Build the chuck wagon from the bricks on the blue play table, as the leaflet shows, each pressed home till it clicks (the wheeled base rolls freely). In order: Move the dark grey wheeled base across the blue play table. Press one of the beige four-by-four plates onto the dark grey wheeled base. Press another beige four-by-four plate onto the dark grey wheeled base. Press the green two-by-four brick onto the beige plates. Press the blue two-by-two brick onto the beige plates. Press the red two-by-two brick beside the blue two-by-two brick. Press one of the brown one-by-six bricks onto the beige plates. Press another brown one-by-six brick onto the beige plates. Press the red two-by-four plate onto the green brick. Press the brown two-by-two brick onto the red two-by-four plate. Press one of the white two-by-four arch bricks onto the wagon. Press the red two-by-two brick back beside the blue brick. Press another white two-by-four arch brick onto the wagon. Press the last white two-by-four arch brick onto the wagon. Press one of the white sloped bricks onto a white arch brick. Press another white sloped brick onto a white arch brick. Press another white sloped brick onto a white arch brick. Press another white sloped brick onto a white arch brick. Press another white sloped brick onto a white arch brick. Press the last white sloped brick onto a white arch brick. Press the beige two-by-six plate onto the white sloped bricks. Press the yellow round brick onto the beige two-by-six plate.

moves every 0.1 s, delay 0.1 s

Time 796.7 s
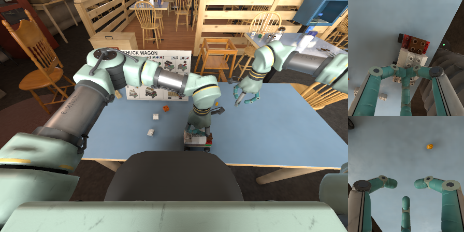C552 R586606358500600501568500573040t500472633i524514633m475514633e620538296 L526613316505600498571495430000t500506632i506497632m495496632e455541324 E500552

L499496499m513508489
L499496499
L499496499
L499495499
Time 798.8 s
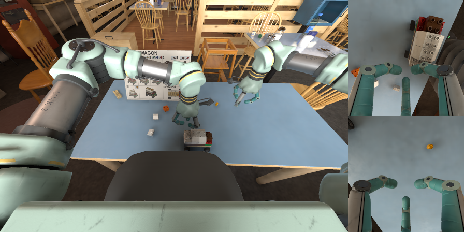C552 R586606358500600501568500573040t500472633i524514633m475514633e620538296 L513608326504600498563496422022t500520633i516491633m484490632e444536324 E500552

L449502536501514501500
L449504536501514501500
L449508535501514501500
L450511535501514501500
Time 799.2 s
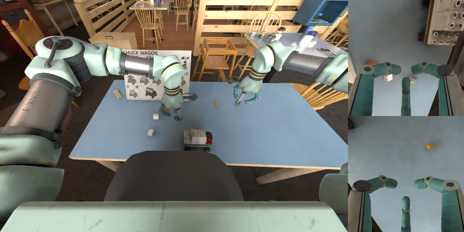C552 R586606358500600501568500573040t500472633i524514633m475514633e620538296 L498609338503600498550497414024t500520633i517490633m483490633e431535323 E500552

L451515534501515501500
L452518533501515501500
L455519530501514501500
L459518528501512501500
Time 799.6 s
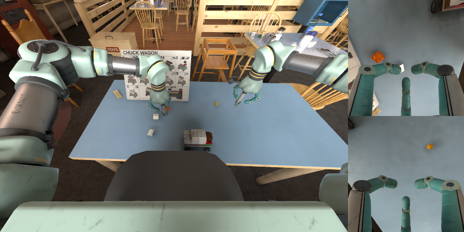C552 R587606358500600501568500573040t500472633i524514633m475514633e621538296 L483614349501600498536498407024t500520633i517490633m483490633e421536321 E500552

L467515523501508501500
L474511518501505501500
L484506511
hold
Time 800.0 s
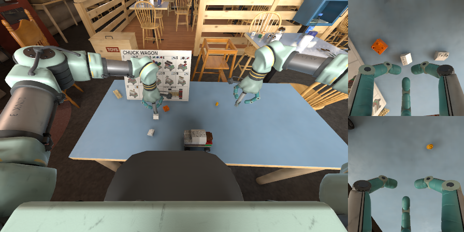C552 R587606358500600501568500573040t500472633i524514633m475514633e621538296 L473619357500600499527499404024t500520633i517490633m483490633e417539319 E500552

hold
hold
hold
L499505499t500494500i496503500m505502500
L499510498
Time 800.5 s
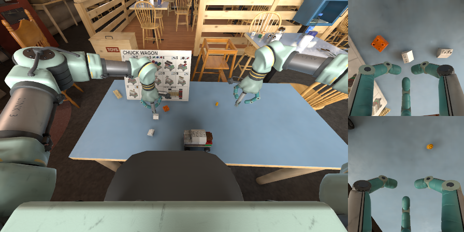C552 R587606358500600501568500573040t500472633i524514633m475514633e621538296 L471620358500600499527499404023t500520633i517490633m483490633e416539319 E500552

L498517498t500495500i496502500m505503500
L498520499t500499499i498501499m502501499
L497521500t500496497i494503496m505503496
L497519500501500500500t500499499i498501499m502502499
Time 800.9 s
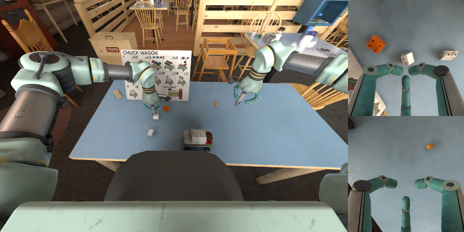C552 R587606358500600501568500573040t500472633i524514633m475514633e621538296 L471625357500600499527499404012t500514632i513493632m488493632e416542320 E500552

L497516499t500497498i495503497m505503497
L498512499t500495497i493504495m508505495
Lt500500501i500500501m500500501
Lt500502503i503498504m496497504
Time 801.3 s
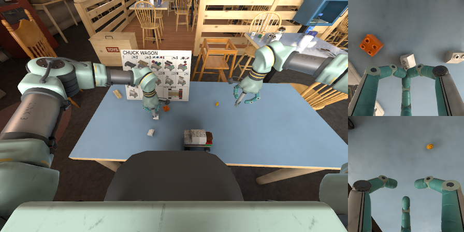C552 R587606357500600501568500573040t500472633i524514633m475514633e621538296 L471630358500600500527500404001t500510629i508496629m493497629e416546320 E500552

hold
Lm497498502
Li501499500
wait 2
L501499498500499500500
L502500498
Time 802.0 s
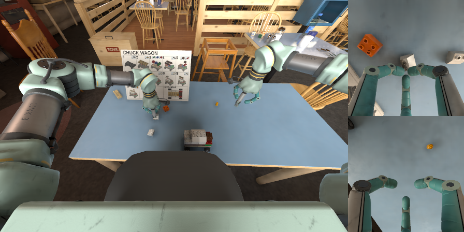C552 R587606358500600501568500573040t500472633i524514633m475514633e621538296 L470631358500600500527500404009t500512633i511494632m489494633e416546320 E500552

hold
L501500498
hold
L499500498
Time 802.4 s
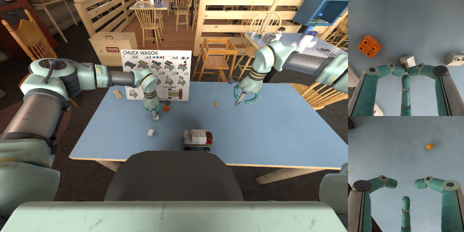C552 R587606358500600501568500573040t500472633i524514633m475514633e621538296 L471631357500600500528500404009t500512633i511494632m489494633e417547320 E500552

L499501499
hold
L499501499
hold
L499500499
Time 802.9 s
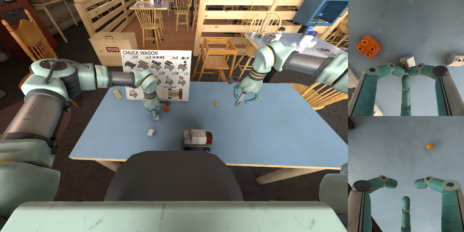C552 R587606358500600501568500573040t500472633i524514633m475514633e621538296 L471632357500600500528500404009t500512633i511494632m489494633e417547320 E500552

L499500499
hold
L500500499
L500500499
L499501499
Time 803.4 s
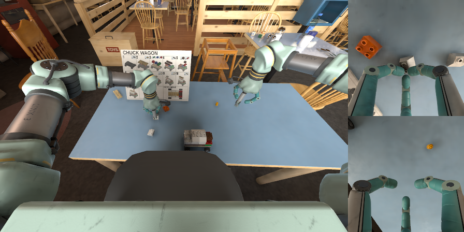C552 R587606358500600501568500573040t500472633i524514633m475514633e621538296 L471633357500600500528500404009t500512633i511494632m489494633e417547320 E500552

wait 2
L499500499
hold
L500500499
L500500499
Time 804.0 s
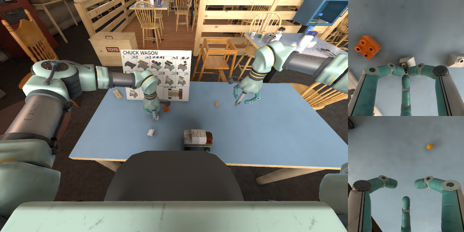C552 R587606358500600501568500573040t500472633i524514633m475514633e621538296 L471633357500600500528500404009t500512633i511494632m489494633e417548320 E500552

L500501499
hold
L499501498
L499499499
Lt500501500
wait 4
Lt500495500i496502500m504502500
hold
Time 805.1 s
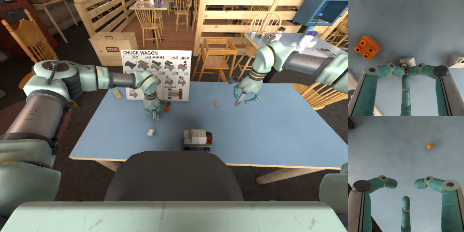C552 R587606358500600501568500573040t500472633i524514633m475514633e621538296 L471633357500600500528500404009t500513632i511494632m489494632e417548320 E500552

Lt500495500i496502500m504502500
Lt500499499i498502498m503502498
Lt500497497i496503496m505503496
hold
hold
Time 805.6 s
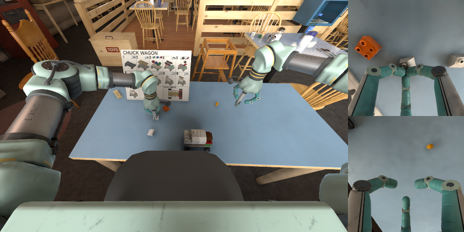C552 R587606358500600501568500573040t500472633i524514633m475514633e621538296 L471633358500600500528500404004t500510633i509495632m492495633e417548320 E500552

L499497499
L499494499
L499491498
L499490498
L499489498t500496497i495503496m505503496
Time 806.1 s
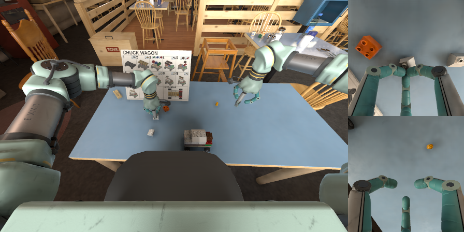C552 R587606358500600501568500573040t500472633i524514633m475514633e621538296 L471632357500600500528500404004t500510632i509495632m492495633e417547320 E500552

L499490499t500495497i494503496m506504495
L499492500i493504495
Lt500494496m507505494
Li492505494m508505494
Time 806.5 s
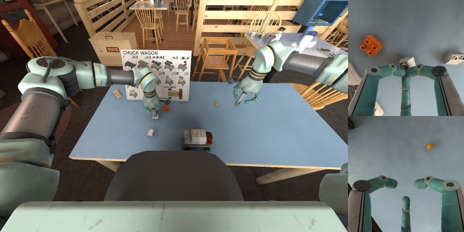C552 R587606358500600501568500573040t500472633i524514633m475514633e621538296 L471630357500600500528500404004t500510632i509495632m492495632e417545320 E500552

Lt500493495i491505493m509506493
hold
Lt500492494i490506492m510506491
L499498499
L499492499t500491494i489507491m511507491
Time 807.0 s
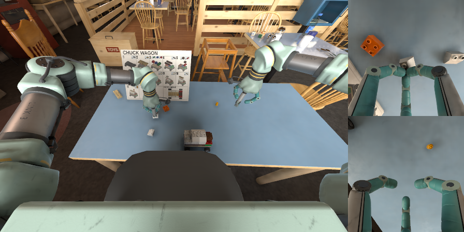C552 R587606358500600501568500573040t500472633i524514633m475514633e621538296 L471629357500600500528500404004t500510632i509495632m492495632e417545320 E500552

L499485498
L499474499
L500465499
L502456497500501499500
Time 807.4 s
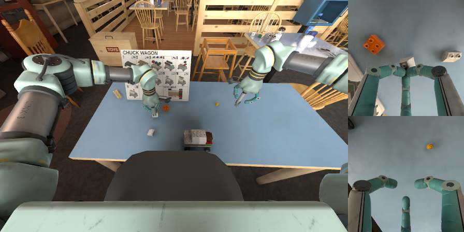C552 R587606357500600501568500573040t500472633i524514633m475514633e621538295 L471626357500600500528500404004t500510633i509495632m492495632e416543319 E500552

L506453492
L514461483499501500500
L523473473499501500500
L530486465
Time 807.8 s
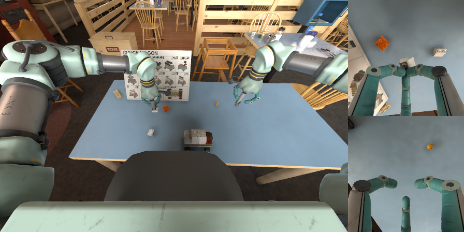C552 R587606357500600501568500573040t500472633i524514633m475514633e621538296 L473613356501600500527500404004t500510633i509495632m492495632e415534318 E500552

L534493461499502500500
L535497459
L536498458
L536499458
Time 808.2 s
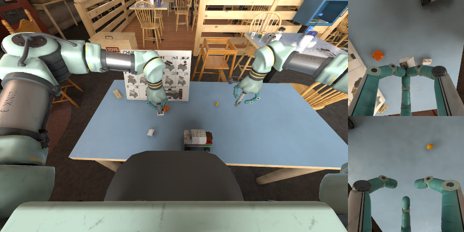C552 R587606358500600501568500573040t500472633i524514633m475514633e621538296 L483609345500600499526499403004t500510633i509495632m492495632e420532319 E500552

L537499459500501499500
L537499459
L537498459499502499500
L537498458
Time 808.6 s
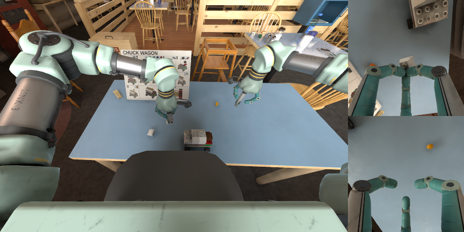C552 R587606358500600501568500573040t500472633i524514633m475514633e621538296 L494609332500600499525499403004t500510633i509495632m492495632e427532321 E500552

L536499458
L534499460
L530499465499501499500
L523502473
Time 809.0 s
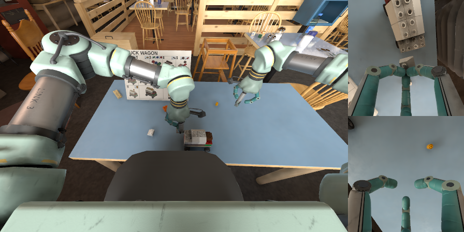C552 R586606358500600501568500573040t500472633i524514633m475514633e620538296 L506609320501600498523498403003t500510633i509495632m492495632e438532323 E500552

L517504480
L510504488
hold
L501500497
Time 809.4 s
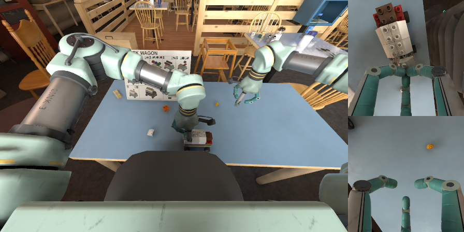C552 R586606358500600501568500573040t500472633i524514633m475514633e620538296 L513610313501600497523497403003t500510633i509495632m492495632e445533324 E500552

hold
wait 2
L500500499
L501501499
L502501499
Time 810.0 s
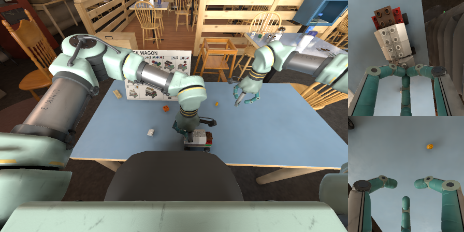C552 R586606358500600501568500573040t500472633i524514633m475514633e620538296 L513611312501600497523497403003t500510633i509495632m492495632e445534324 E500552

L503501499499500501500
L502501499
L502502499t500491492i489506491
hold
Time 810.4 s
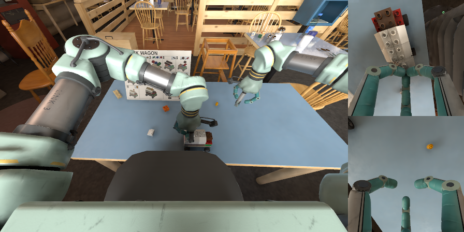C552 R586606358500600501568500573040t500472633i524514633m475514633e620538296 L514612312501600496523496403003t500510633i509495632m492495632e447534324 E500552

hold
hold
hold
hold
hold
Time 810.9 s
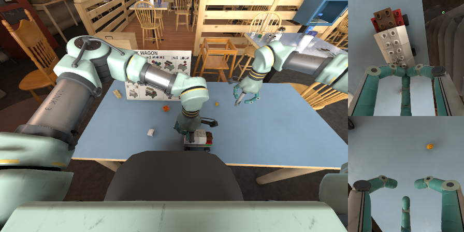C552 R586606358500600501568500573040t500472633i524514633m475514633e620538296 L515612312500600496523496403003t500510632i509495632m492495632e447535324 E500552

L500499499
hold
hold
L499500499
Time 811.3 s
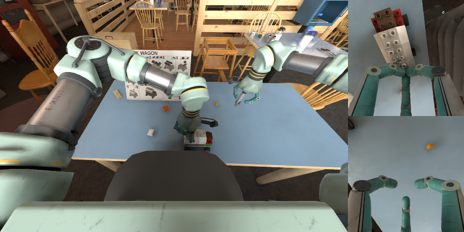C552 R586606358500600501568500573040t500472633i524514633m475514633e620538296 L515612312500600496523496403003t500510632i509495632m492495632e447535324 E500552

hold
L499501499
hold
hold
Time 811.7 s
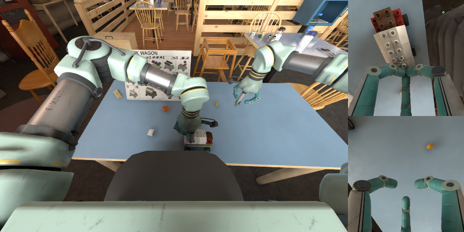C552 R586606358500600501568500573040t500472633i524514633m475514633e620538296 L515613312500600496523496403003t500510632i509495632m492495632e448535324 E500552

L499500499
L499500499
hold
L499500499
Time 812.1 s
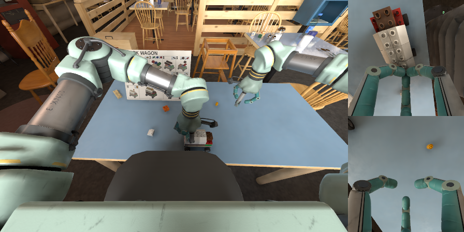C552 R586606358500600501568500573040t500472633i524514633m475514633e620538296 L515613312500600496523496403003t500510632i509495632m492495632e448535324 E500552

hold
hold
L499500499
L499501499
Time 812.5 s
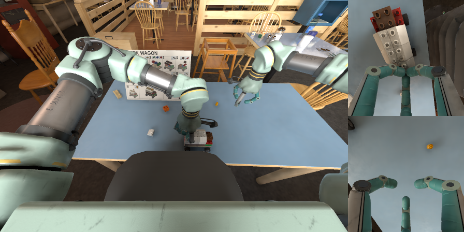C552 R586606358500600501568500573040t500472633i524514633m475514633e620538296 L515613312500600496523496403003t500510632i509495632m492495632e448535324 E500552

hold
L499499499
hold
hold
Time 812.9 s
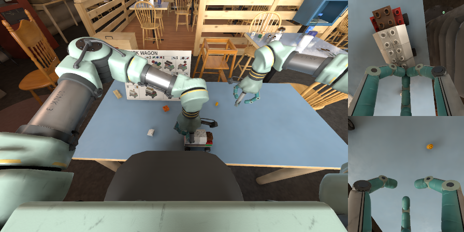C552 R586606358500600501568500573040t500472633i524514633m475514633e620538296 L515613312501600496523496403003t500510632i509495632m492495632e448536324 E500552

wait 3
Lt500491493i490506492m510507492
Lt500496497i495503496m505504496
L499498499t500501500i500500501m500500501
Lt500502500i501499500m499499500
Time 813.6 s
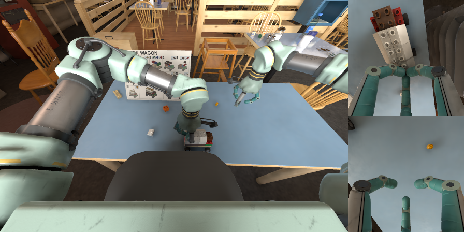C552 R586606358500600501568500573040t500472633i524514633m475514633e620538296 L515613312500600496523496403004t500510632i509495632m492495632e448535324 E500552

Lt500503500i503498500m497498500
hold
Li502499500
L499498499
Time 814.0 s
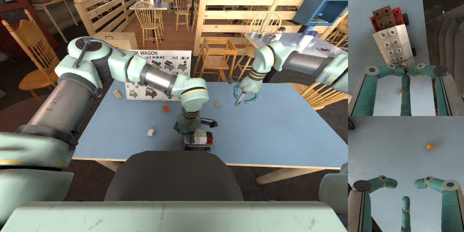C552 R586606358500600501568500573040t500472633i524514633m475514633e620538296 L515613312500600496523496403010t500513632i511493632m489494632e447535324 E500552

L499497499m499500500
L499496499
L499495499
L499495499
L499494499
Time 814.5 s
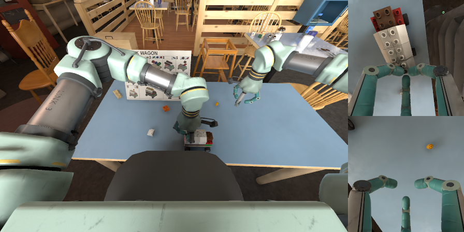C552 R586606358500600501568500573040t500472633i524514633m475514633e620538296 L515612312500600496523496403010t500513632i511493632m489494632e447535324 E500552

hold
hold
hold
hold
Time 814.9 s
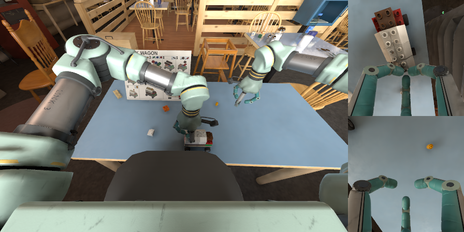C552 R586606358500600501568500573040t500472633i524514633m475514633e620538296 L515611312500600496523496403010t500513632i511493632m488494633e447534324 E500552

L501498499501504500500t500495500i496503500m504502500
L503498498501508500500
L504499497502512500500m504502500
L505499496502514500500t500496500i496502500m504502500
L505499496502514499500t500496500i496502500m504503500
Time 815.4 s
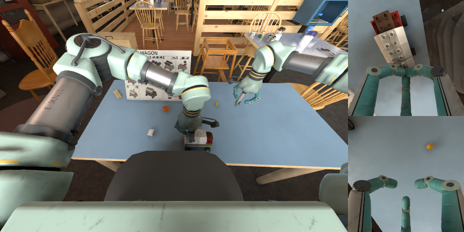C552 R586606358500600501568500573040t500472633i524514633m475514633e620538296 L516611312500600497516497401002t500508632i508496632m492495633e449533324 E500552

L504498496502514499500t500499500i499501499m502501499
L503498497t500496497i494504495m506504495
L501499498501506500500t500492494i489506491m511506491
L500499498t500489492i486508489m514508488
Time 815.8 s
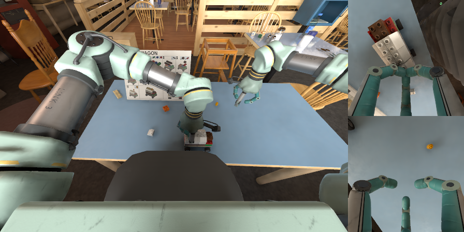C552 R586606358500600501568500573040t500472633i524514633m475514633e620538296 L517611311501600499502499400000t500507633i507496633m493496633e450532323 E500552

hold
hold
L499500499t500491494
L499503499
L499506499
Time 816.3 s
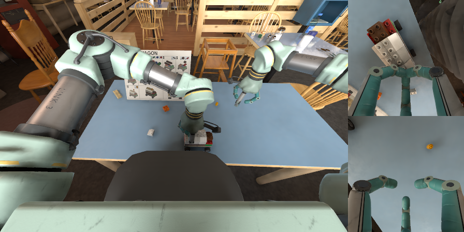C552 R586606358500600501568500573040t500472633i524514633m475514633e620538296 L517611311500600499500499400000t500506632i506496632m494496633e451532323 E500552

L499508499
L499508499
L499509499
L499509498
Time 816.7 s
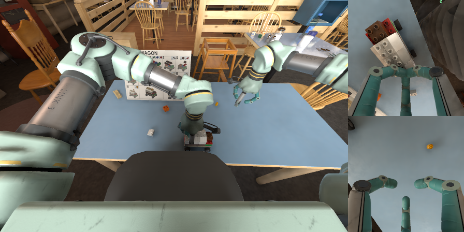C552 R586606358500600501568500573040t500472633i524514633m475514633e620538296 L517613311500600500500500400000t500506632i506496632m495496632e451533323 E500552

Lm512508490
hold
hold
L498507500
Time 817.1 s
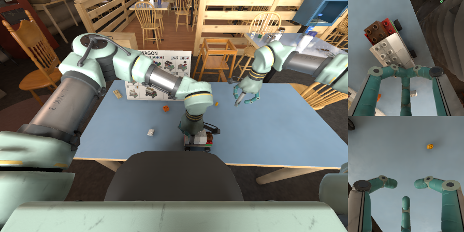C552 R586606358500600501568500573040t500472633i524514633m475514633e620538296 L518613311500600500500500400000t500506632i506496632m495496632e452534324 E500552

hold
L498508499
hold
hold
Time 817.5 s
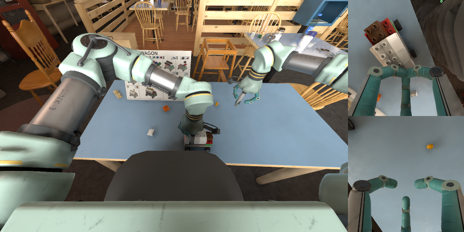C552 R586606358500600501568500573040t500472633i524514633m475514633e620538296 L518614311500600500500500400000t500506631i506497632m495497632e452534324 E500552

hold
L498507500
L498504500
L498502500
